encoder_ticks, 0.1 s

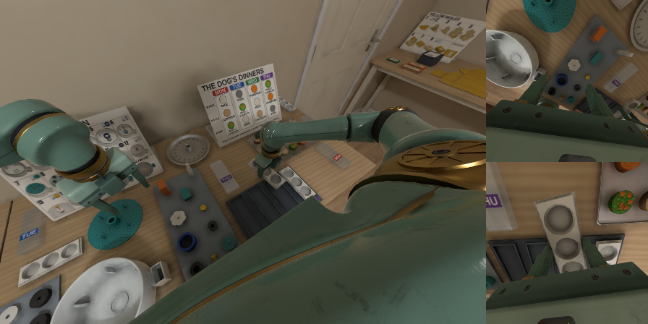R joints 44 64 -71 112 87 -88 64, 356 -321 72, 1 0 -100, 18 -98 0, 58. L joints 107 30 -109 114 -109 88 -102, 389 104 264, 0 0 -100, 39 -92 1, 74. Torso joints 455. Base. Camera 95 -40 633, 50 -32 -80, -54 -84 0
2550,2772,1243,3318,3036,1042,2778,58,3267,2391,805,3342,809,3049,886,74,455,0,0,2048

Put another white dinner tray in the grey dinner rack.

2496,2842,1230,3417,2986,1080,2872,48,3259,2476,774,3339,793,3042,894,74,455,0,0,2048
